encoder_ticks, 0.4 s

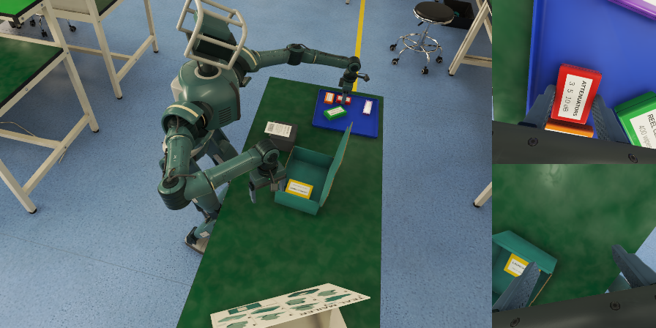R joints 105 65 -90 117 -82 96 -88, 406 -277 211, 9 0 -100, -64 -77 -6, 100. L joints 72 59 -76 40 85 -82 -11, 490 606 27, 0 0 -100, 16 -99 0, 49. Torso joints 331. Base. Camera 623 -988 1215, -26 60 -76, 91 42 3
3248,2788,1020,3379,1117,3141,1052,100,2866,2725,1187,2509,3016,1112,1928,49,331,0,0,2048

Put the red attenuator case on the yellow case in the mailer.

3248,2788,1020,3379,1117,3140,1051,100,2921,2799,1161,2749,3019,1056,2094,45,332,0,0,2048
